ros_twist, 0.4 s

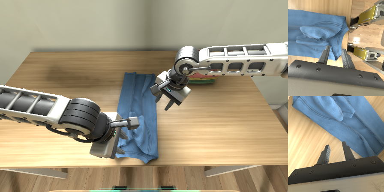R 390 -73 887, 0 20 -98, 66 74 15, 38. L 236 70 881, 0 -27 -96, -99 13 -4, 36. Base. Head 0 54. Camera 113 0 1324, 58 0 -81, 0 -100 0

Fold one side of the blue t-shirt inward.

right_twist: {linear: {x: -0.090, y: -0.014, z: 0.002}, angular: {x: 0.14, y: 0.13, z: -0.59}}
right_gripper: {position: 0.038}
left_twist: {linear: {x: 0.002, y: 0.059, z: 0.002}, angular: {x: -0.10, y: 0.02, z: 0.09}}
left_gripper: {position: 0.039}
cmd_vel: {linear: {x: 0.000, y: 0.000}, angular: {z: 0.000}}
head: {pan: 0.00, tilt: 0.00}
